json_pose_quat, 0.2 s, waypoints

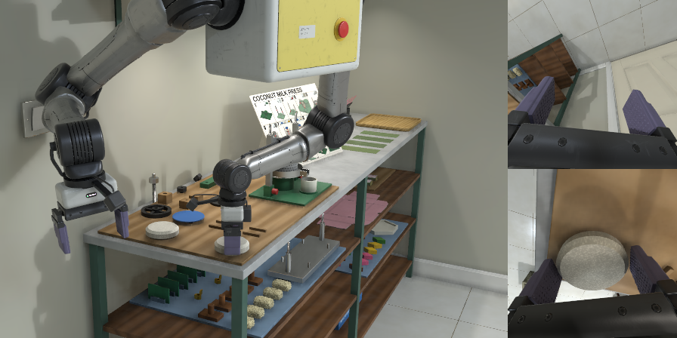R 195 -45 32, 0 0 -100, 72 -70 0, 94. L 56 447 228, -1 -9 -100, 30 95 -9, 94. Base. Camera -874 1055 668, 65 -71 -28, -74 -67 2
{"right": {"position": [0.195, -0.045, 0.032], "rotation": [0.000, -0.921, -0.390, -0.001], "gripper": 0.094}, "left": {"position": [0.056, 0.447, 0.228], "rotation": [0.000, -0.152, -0.987, 0.047], "gripper": 0.094}, "base": [0.000, 0.000, 0.000]}

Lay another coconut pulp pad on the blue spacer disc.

{"right": {"position": [0.195, -0.045, 0.027], "rotation": [0.001, -0.921, -0.390, -0.002]}}
